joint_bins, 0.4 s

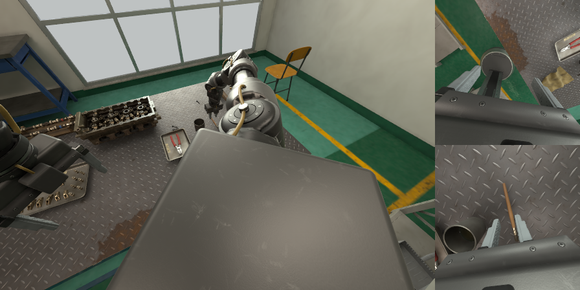R joints 66 76 -115 56 -35 13 -53, 352 -794 68, 14 -14 -98, -71 -70 0, 32. L joints 130 -9 -98 101 -66 36 -155, 380 -77 453, 0 0 -100, 0 -100 0, 110. Torso joints 768. Camera 74 -72 751, 20 -57 -79, -95 -32 0

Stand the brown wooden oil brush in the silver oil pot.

123 125 127 122 133 132 128 75 128 128 128 127 128 128 128 255 128
